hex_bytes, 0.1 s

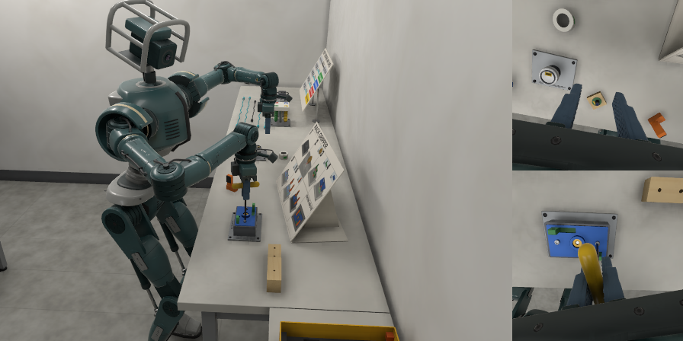R -23 697 1212, 0 100 -1, 22 -1 -98, 13. L 60 673 1731, 0 100 0, -4 0 -100, 42. Base. Camera 851, 1 45 89, 100 -2 0

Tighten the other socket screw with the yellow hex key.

7FD801812800800800FF38008008008008008009DE800800800
